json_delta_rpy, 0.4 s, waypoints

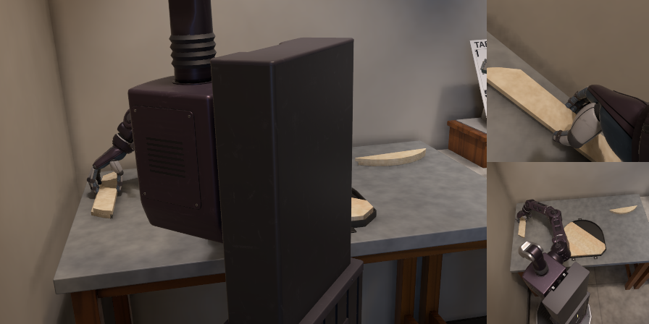R 611 -298 25, -3 6 -100, 75 66 2, 43, tips 13 13 104, 17 69 105, 3 69 106, -11 70 102, -23 64 92. Base. Camera -432 610 527, 53 -79 -32, -84 -54 -5

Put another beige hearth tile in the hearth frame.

{"arm": {"position": {"x": -0.6, "y": -1.7, "z": 25.0}, "rotation": {"roll": 0.0, "pitch": -0.1, "yaw": -0.2}, "grip": 0.35, "thumb": {"thumb_x": 2.9, "thumb_y": 35.7, "thumb_z": -12.0}, "index": {"index_x": -0.3, "index_y": -21.5, "index_z": -4.0}, "middle": {"middle_x": 0.5, "middle_y": -13.3, "middle_z": -2.6}, "ring": {"ring_x": 0.9, "ring_y": -5.7, "ring_z": -0.9}, "little": {"little_x": 0.0, "little_y": 0.4, "little_z": 0.1}}, "base": {"forward": 0.3, "left": 0.0, "turn_left": 0.0}}
